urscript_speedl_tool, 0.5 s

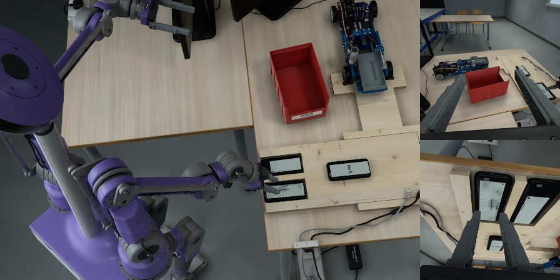R -1 1650 638, 52 86 4, -8 0 100, 30. L -233 1311 1050, 95 26 -17, -14 -11 -98, 80. Camera 1719, -11 89 44, 99 13 0

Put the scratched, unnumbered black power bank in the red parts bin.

speedl(in_tool([-0.029, -0.001, 0.097, 0.01, -0.01, 0.01]), a=5) # right
rq_move(158) # right
speedl(in_tool([0.000, 0.000, 0.000, 0.00, 0.00, 0.00]), a=5) # left
rq_move(0) # left
